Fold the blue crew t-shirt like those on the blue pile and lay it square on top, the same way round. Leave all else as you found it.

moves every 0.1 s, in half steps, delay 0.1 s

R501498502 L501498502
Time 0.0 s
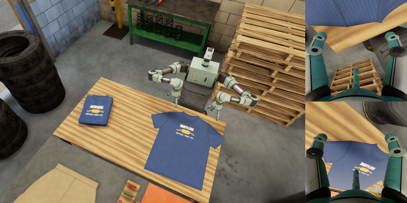C553 R570860527500600500594500466142t500418647i571541647m429541647e517820569 L664865496500600500406500534142t500582647i571459647m429459647e734817497

R485490507500508500500
R462480512500522500500
R439468519500534500500
R426462523500542500500
R422460524500544500500
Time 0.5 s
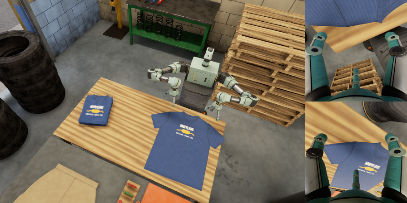C553 R562856529500600500588500453142t500418647i571541647m429541647e514818576 L664865496500600500406500534142t500582647i571459647m429459647e734817497

R421462522500546500500
R422460520500546500500
R423460522500546500500
R423460522500546500500
R421460522501546502500
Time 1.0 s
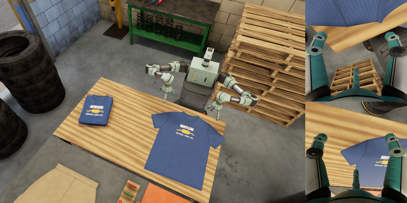C553 R546849533501600500569499428142t500418647i571541647m429541647e509814588 L664865496500600500406500534142t500582647i571459647m429459647e734817497

R421462522501544502500
R421462521501544502500
R423462522500546500500
R423462522500546500500e497472543
R421462522498546501500e498470542
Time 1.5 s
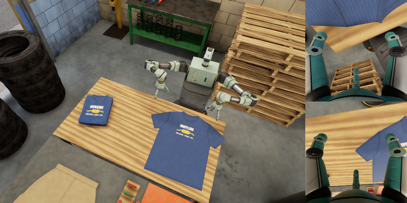C553 R530842536501600500544500410142t500418647i571541647m429541647e508810597 L664865496500600500406500534142t500582647i571459647m429459647e734817497

R421462522501546502500e502466539
R421462522501544502500e503468537
R421462522501544502500e506466532
R421460522501544502500e508464527
R423460522501546502500e511460522
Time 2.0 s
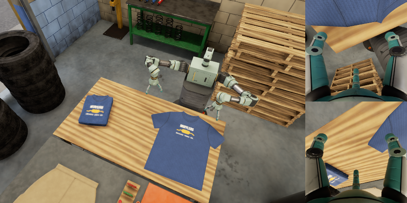C553 R513834541500600500511500401142t500418647i571541647m429541647e508804605 L664865496500600500406500534142t500582647i571459647m429459647e734817497

R423460522500546500500e512462517
R423460522499546503500e512464511
R423460522499546503500e513464507
R423460522501546502500
R423460522501546502500
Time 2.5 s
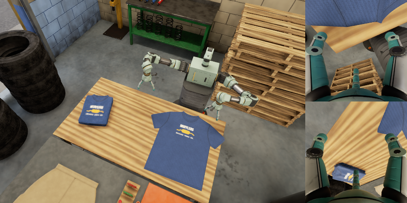C553 R497827545500600500479500402142t500418647i571541647m429541647e510796608 L664865496500600500406500534142t500582647i571459647m429459647e734817497

R423460522501544502500
R424460524500544500500
R424460524501544502500
R438466521499536503500
R462476514499524503500
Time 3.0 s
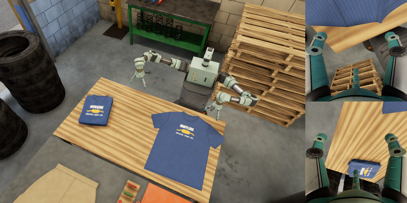C553 R483821548500600500454500411142t500418647i571541647m429541647e513791605 L664865496500600500406500534142t500582647i571459647m429459647e734817497

hold
R497494503
hold
hold
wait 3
R505494503
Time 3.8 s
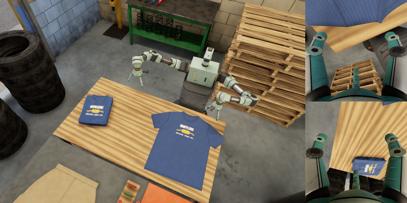C553 R481819549500600500450500413142t500418647i571541647m429541647e514790605 L664865496500600500406500534142t500582647i571459647m429459647e734817497

hold
hold
R505496503
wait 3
R512504498500486500500 L506496498500494500500
R522512495500472500500 L508496498500486500500
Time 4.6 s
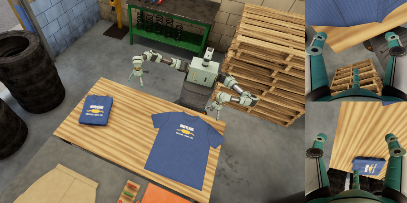C553 R481820549500600500453500412142t500418647i571541647m429541647e514790605 L664865496500600500406500533142t500582647i571459647m429459647e734817497

R529518491500460500500 L511494495500480500500
R532520490500456500500 L510494493500478500500
R533520492500454500500 L510494493500478500500
R533520492500454500500 L510494493500478500500
R533520492500454500500 L510494493498478501500
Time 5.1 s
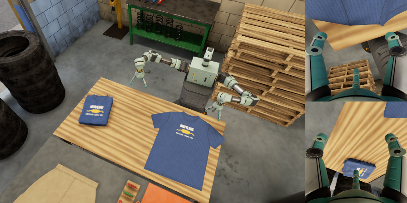C553 R487824547500600500481500402142t500418647i571541647m429541647e512793607 L666864494500600500402500518142t500582647i571459647m429459647e735817498

R532520490500454500500 L513494494498478501500
R532520490500452500500 L513494494500478500500
R532520490500452500500 L513494494500478500500
R532520490500454500500 L510494493500478500500
R532520490500454500500 L510494493500478500500
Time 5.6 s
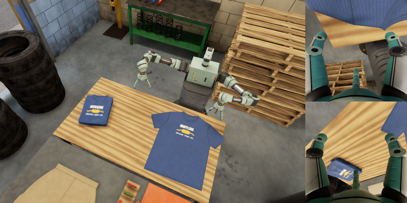C553 R493828545499600500510500401142t500418647i571541647m429541647e511795608 L668864493500600500400500505142t500582647i571459647m429459647e737817499

R531520491500454500500 L510494493500480500500
R531520492499454498500 L510492493500480500500
R531520492500454500500 L511492495500478500500
R533522492500454500500 L511492495500478500500
R533522492500454500500 L513494494500478500500
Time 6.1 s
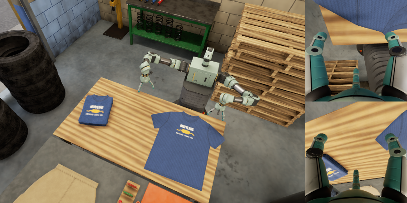C553 R499834542499600500544500410142t500418647i571541647m429541647e510797609 L670863491500600500401500489142t500582647i571459647m429459647e738817499

R533520492500454500500 L512494492498478501500
R532520490499454498500 L512494492498478501500
R531520491500454500500 L510494493500478500500
R531522491500454500500 L510494493500478500500
R531522492498454501500 L510494493500478500500
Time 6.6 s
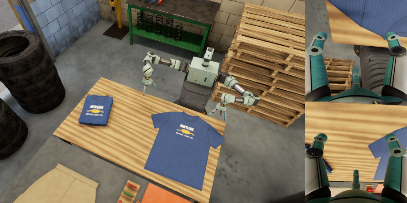C553 R505838540500600500570500428142t500418647i571541647m429541647e509799608 L671862489500600500403500474142t500582647i571459647m429459647e739817500

R533522492498454501500 L511494495500478500500
R533520492499454498500 L511494495500478500500
R533520492500454500500 L511494495500478500500
R531520492500454500500 L510494493500478500500
R531518492500454500500 L510494493500478500500
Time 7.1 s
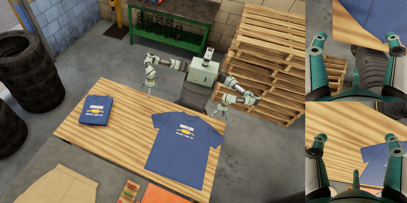C553 R511843538500600500589500454142t500418647i571541647m429541647e509801607 L673861488500600500409500460142t500582647i571459647m429459647e740817501

R529514493500454500500 L510494493500478500500
R529510493500454500500 L510494493500478500500
R529508493500454500500 L511494495500478500500
R529510493500454500500 L511494495498478501500
R529510493500452500500 L510494493498478501500
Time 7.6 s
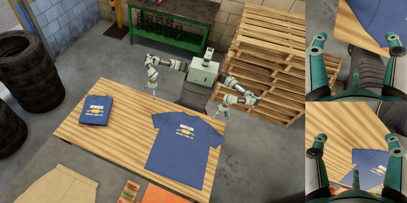C553 R516845537500600500598500480142t500418647i571541647m429541647e509802606 L675860486500600500415500447142t500582647i571459647m429459647e741818501

R530510495499454498500 L510494493500478500500
R528508496499454498500 L510494493500478500500
R528508496500454500500 L511492495500478500500
R528508496500454500500 L511492495500478500500
R530510495500454500500 L511494495500480500500
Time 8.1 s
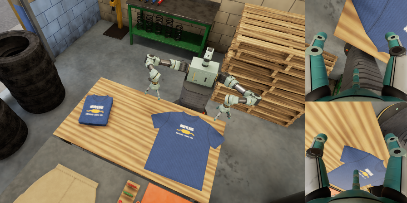C553 R521848535500600500599500512142t500418647i571541647m429541647e509802604 L677860484500600500424500435142t500582647i571459647m429459647e743818502

R530510495500454500500 L510494493500478500500
R528510496500454500500e504494486 L510494493500478500500
R528508496500454500500e505492488 L510494493500478500500
R528508496500454500500 L510494493500478500500
R527510494500454500500 L511494495500478500500
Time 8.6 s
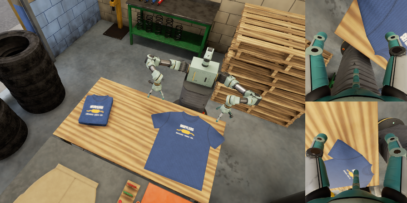C553 R527850534500600500589500546142t500418647i571541647m429541647e509801602 L679859482500600500436500424142t500582647i571459647m429459647e743818503

R529510493499454498500 L509494495500478500500
R528510496499454498500 L509494495500478500500
R528508496497454499500 L508494493500478500500
R528508496498454501500 L510494493498478501500
R530510495500454500500 L510494493498478501500
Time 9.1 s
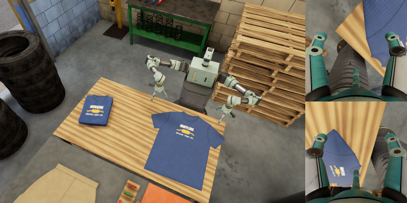C553 R533853532500600500570500571142t500418647i571541647m429541647e510801600 L680858481500600500448500415142t500582647i571459647m429459647e744818503

R530510495500454500500 L511492495500478500500
R528510496500454500500 L509492495500478500500
R527510494500454500500 L508492493500478500500
R527510494500454500500 L508494493500480500500
R526508496500456500500 L509494495500480500500
